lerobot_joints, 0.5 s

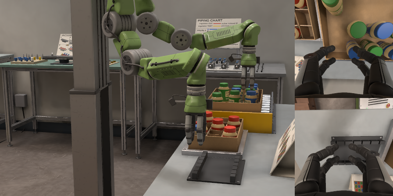R joints 41 -14 40 75 136 125 11, 363 -441 62, 0 -1 -100, 9 100 0, 24, tips 19 -20 146, 18 20 146, -18 20 146, -18 -20 147. L joints 3 6 46 52 133 131 34, 557 216 136, 0 -1 -100, 10 99 -1, 44, tips 19 30 146, 18 -30 147, -18 -30 146, -18 30 147. Torso joints 847. Base. Camera 454 -1881 474, -17 97 -19, 99 17 -1
{"right_j1.pos": 40.7, "right_j2.pos": -14.3, "right_j3.pos": 39.9, "right_j4.pos": 75.2, "right_j5.pos": 136.1, "right_j6.pos": 124.9, "right_j7.pos": 10.7, "right_grip.pos": 19, "right_thumb_x.pos": 18.5, "right_thumb_y.pos": -19.9, "right_thumb_z.pos": 146.4, "right_index_x.pos": 18.4, "right_index_y.pos": 19.9, "right_index_z.pos": 146.2, "right_middle_x.pos": -18.4, "right_middle_y.pos": 19.5, "right_middle_z.pos": 146.2, "right_ring_x.pos": -18.4, "right_ring_y.pos": -20.3, "right_ring_z.pos": 146.6, "left_j1.pos": 2.6, "left_j2.pos": 5.8, "left_j3.pos": 46.3, "left_j4.pos": 51.9, "left_j5.pos": 132.8, "left_j6.pos": 131.2, "left_j7.pos": 33.9, "left_grip.pos": 35, "left_thumb_x.pos": 18.6, "left_thumb_y.pos": 29.8, "left_thumb_z.pos": 146.5, "left_index_x.pos": 18.4, "left_index_y.pos": -30.0, "left_index_z.pos": 146.7, "left_middle_x.pos": -18.4, "left_middle_y.pos": -30.1, "left_middle_z.pos": 146.2, "left_ring_x.pos": -18.4, "left_ring_y.pos": 30.0, "left_ring_z.pos": 146.7, "t1.pos": 847.5, "forward.pos": 0.0, "left.pos": 0.0, "turn_left.pos": 0.0}

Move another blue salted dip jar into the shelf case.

{"right_j1.pos": 40.8, "right_j2.pos": -14.4, "right_j3.pos": 39.9, "right_j4.pos": 75.3, "right_j5.pos": 136.1, "right_j6.pos": 124.9, "right_j7.pos": 10.6, "right_grip.pos": 19, "right_thumb_x.pos": 18.5, "right_thumb_y.pos": -19.5, "right_thumb_z.pos": 146.1, "right_index_x.pos": 18.4, "right_index_y.pos": 20.1, "right_index_z.pos": 146.2, "right_middle_x.pos": -18.4, "right_middle_y.pos": 19.8, "right_middle_z.pos": 146.3, "right_ring_x.pos": -18.4, "right_ring_y.pos": -20.6, "right_ring_z.pos": 145.8, "left_j1.pos": 6.4, "left_j2.pos": 11.6, "left_j3.pos": 41.9, "left_j4.pos": 48.3, "left_j5.pos": 135.0, "left_j6.pos": 126.9, "left_j7.pos": 32.3, "left_grip.pos": 35, "left_thumb_x.pos": 18.8, "left_thumb_y.pos": 29.9, "left_thumb_z.pos": 146.7, "left_index_x.pos": 18.4, "left_index_y.pos": -29.8, "left_index_z.pos": 146.7, "left_middle_x.pos": -18.4, "left_middle_y.pos": -30.1, "left_middle_z.pos": 146.2, "left_ring_x.pos": -18.4, "left_ring_y.pos": 30.3, "left_ring_z.pos": 146.3, "t1.pos": 847.5, "forward.pos": 0.0, "left.pos": 0.0, "turn_left.pos": 0.0}
